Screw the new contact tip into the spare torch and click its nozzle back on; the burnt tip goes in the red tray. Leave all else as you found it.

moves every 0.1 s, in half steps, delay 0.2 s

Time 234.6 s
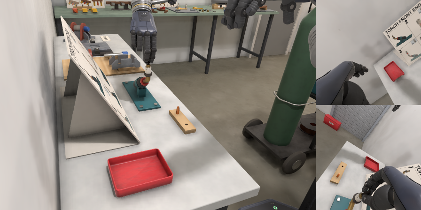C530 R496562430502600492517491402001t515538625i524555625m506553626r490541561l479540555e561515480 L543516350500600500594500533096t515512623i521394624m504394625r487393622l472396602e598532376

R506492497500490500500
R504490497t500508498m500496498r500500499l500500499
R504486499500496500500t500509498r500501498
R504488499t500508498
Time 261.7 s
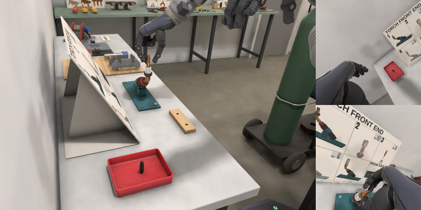C530 R497562430494600502401494515020t515529624i524565626m506565625r490540566l479539560e568496490 L543516350500600500594500533096t515512623i521394624m504394625r487393622l472396602e597532376

R502498500500464500500e519500520
R502498500500464500500
R502498500500464500500
R502498500500464500500
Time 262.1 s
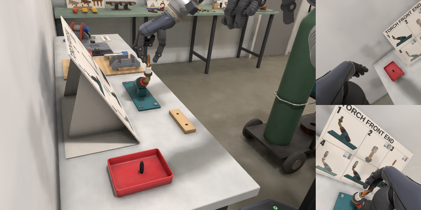C530 R497562430494600499401494487020t515529624i524565626m506565625r490540566l479539560e573497496 L543516350500600500594500533096t515512623i521394624m504394625r487393622l472396602e597532376

R502500500500464500500
R502498502500464502500
R504498499498464502500e507522509
R504498499500464500500
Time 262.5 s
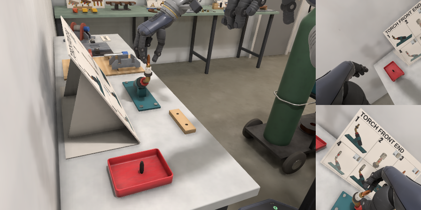C530 R497563430494600498408494461020t515529624i524565626m506565625r490540566l479539560e576499499 L543516350500600500594500533096t515512623i521394624m504394625r487393622l472396602e597532376

R502496498500464500500
R502498498500464500500
R502498500500462502500
R504498499500462502500
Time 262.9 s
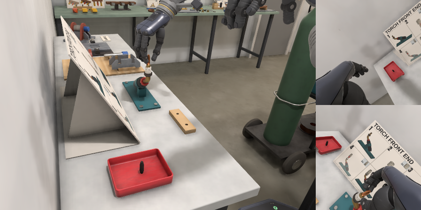C530 R497562430495600496422493438020t515529624i524565626m506565625r490540566l479539560e577505501 L543516350500600500594500533096t515512623i521394624m504394625r487393622l472396602e597532376

R504500501500464500500e490528489
R502500502500464500500
R502498500500464500500
R504498497500462500500
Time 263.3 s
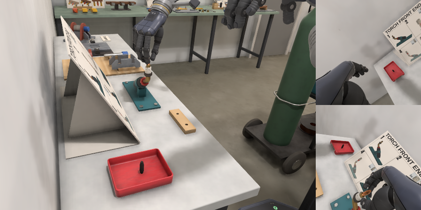C530 R497562431496600494442493419020t515529624i524565626m506565625r490540566l479539560e576513500 L543516350500600500594500533096t515512623i521394624m504394625r487393622l472396602e597532376

R502498498498462500500
R502498498500464500500e474504471
R502498500500464502500
R500496500500464502500
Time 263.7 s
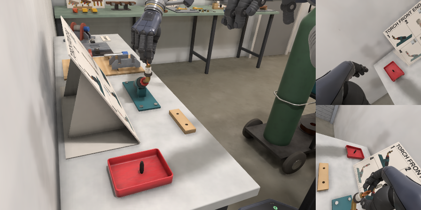C530 R497562430498600492471492405020t515529624i524565626m506565625r490540566l479539560e572517495 L543516350500600500594500533096t515512623i521394624m504394625r487393622l472396602e597532376

R502496498500464500500
R502498498500464500500
R500498498500466500500
R502498498502472500500
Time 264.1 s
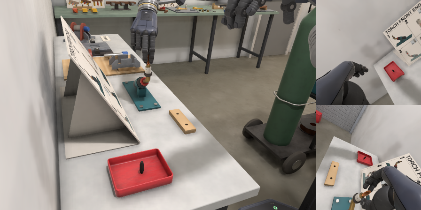C530 R496562430499600491494491401020t515529624i524565626m506565625r490540566l479539560e566517488 L543516350500600500594500533096t515512623i521394624m504394625r487393622l472396602e597532376

R504498499502480500500
R504498499500490500500
hold
R504498499
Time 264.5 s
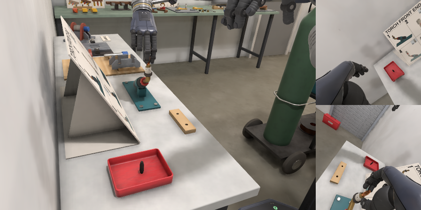C530 R496562430501600492516492402020t515529624i524565626m506565625r490540566l479539560e561516481 L543516350500600500594500533096t515512623i521394624m504394625r487393622l472396602e597532376

hold
Rt500505500i500494500m500496500
R504498497m500495500
R506498497t500505500i500493500m500495500
Rt500505500i500493500m500495500
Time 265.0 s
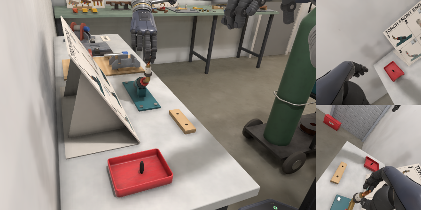C530 R496562431501600491517491402019t515530625i524564626m506564625r490540566l479539560e561516480 L543516350500600500594500533096t515512623i521394624m504394625r487393622l472396602e597532376

Rt500505500i500493500m500495500
Rt500505500i500493499m500495500
Rt500505500m500499500
Rt500503499i499497499m500498499
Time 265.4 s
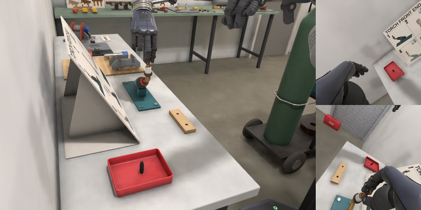C530 R496562430501600491517491402005t515537625i524555626m506558626r490540566l479539560e561516480 L543516350500600500594500533096t515512623i521394624m504394625r487393622l472396602e597532376

Rt501507497i499497499m500496497r500500499l500500498
Rt501508497m500494497r500500497
Ri499497499l501500497
R504498497i499497499r500500497
Rr500500497l501501497
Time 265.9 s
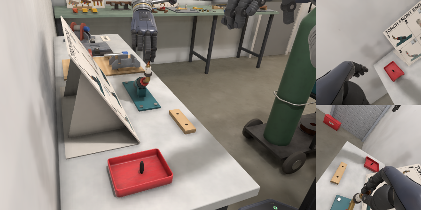C530 R496562430501600491517491402000t515539624i524551626m506557626r490540565l479539559e561516480 L543516350500600500594500533096t515512623i521394624m504394625r487393622l472396602e597532376

Rt500508497r500500497
hold
Rr500500497l500500498
hold
R504498497500506500500e505496505
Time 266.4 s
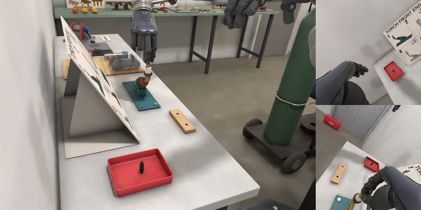C530 R496562430501600492517491402000t515539624i524551625m506556625r490540560l479540555e561516480 L543516350500600500594500533096t515512623i521394624m504394625r487393622l472396602e597532376

R504498497500516500500r500501498l500501498e508494517
R504498499500526500500
R504498499500534500500
R504498499500536500500r499501499l500501499
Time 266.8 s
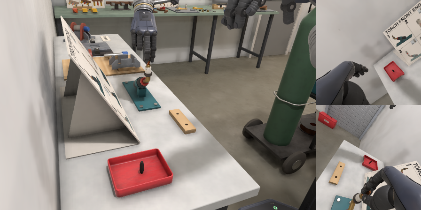C530 R496562430501600492509491401000t515539624i524550625m506556625r491541558l479540552e562516483 L543516350500600500594500533096t515512623i521394624m504394625r487393622l472396602e597532376

R504498499500536502500
R504498499500536502500
R504498497500536500500
R504498497498536500500e519492524
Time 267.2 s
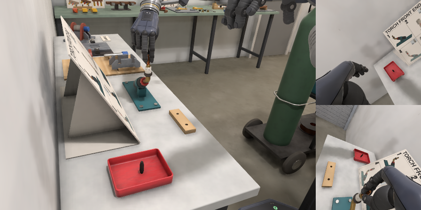C530 R497562430498600492482492402000t515539624i524550625m506556625r490542556l478541551e568517491 L543516350500600500594500533096t515512623i521394624m504394625r487393622l472396602e597532376

R504498499498536500500
R504498499500536500500
R504498499502536500500
R504498499502536502500
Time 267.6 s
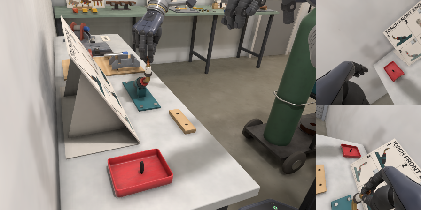C530 R497562430496600492456491411000t515539624i524550625m507556625r490542556l478542551e574516497 L543516350500600500594500533096t515512623i521394624m504394625r487393622l472396602e597532376

R504498499500536502500e514468514
R502498500500538500500
R502498500500538500500
R502498500500536500500
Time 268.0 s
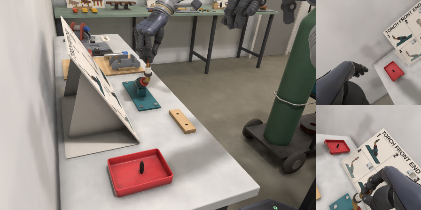C530 R497562430494600494436491424000t515539624i524550625m507556625r490542556l478542551e577511501 L543516350500600500594500533096t515512623i521394624m504394625r487393622l472396602e597532376

R502498500500536500500e497454494
R502498500500536500500
R502498500500536500500t502509497m499493497r500501499
R502498500500538500500t502510497i499497499
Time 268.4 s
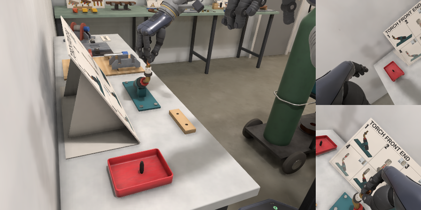C530 R497562430493600496415491447000t515539624i524550625m507556625r490542556l478542551e578501501 L543516350500600500594500533096t515512623i521394624m504394625r487393622l472396602e598532376

R502498500500538500500t502511497e485474482
R502498500500538500500i498496498r500501500
R502498498500536500500t501510497i498494498
R502498498500536500500m500496498
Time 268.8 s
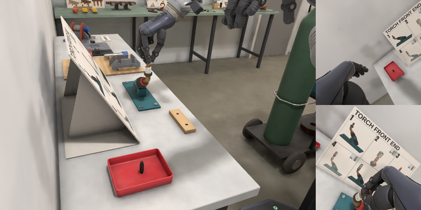C530 R497562430492600498404491473000t516540624i524551626m506554625r490542556l478542551e576494498 L543516350500600500594500533096t515512623i521394624m504394625r487393622l472396602e597532376

R502498500500538500500e477512479
R500498500500538502500
R500498500502536502500
R502498500502536500500
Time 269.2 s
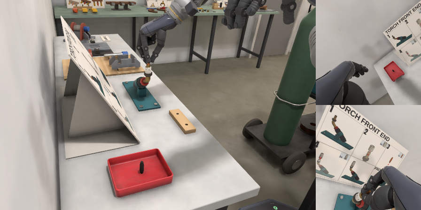C530 R497562430491600499400491500000t515540624i524550626m506554625r490543556l478542551e572494494 L543516350500600500594500533096t515512623i521394624m504394625r487393622l472396602e597532376

R502498500500538498500e473498465
R502498502500538500500
R502498502500538500500
R502498502500538500500
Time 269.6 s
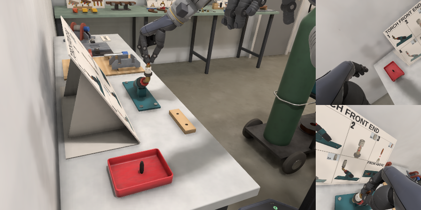C530 R497562429491600502403491524000t515540624i524550625m506554625r490543556l478542551e567495488 L543516350500600500594500533096t515512623i521394624m504394625r487393622l472396602e597532376

R502498502502538500500e475502461
R500498502502538498500
R500498502500536498500
R502498502500536500500
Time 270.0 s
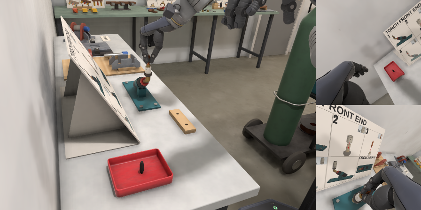C530 R497562429492600505415490552000t515540624i524550625m506554625r490543556l478542551e562495481 L543516350500600500594500533096t515512623i521394624m504394625r487393622l472396602e597532376

R502498502502538500500e480504458
R502498502500538498500
R502498502500538498500
R502498502500538500500
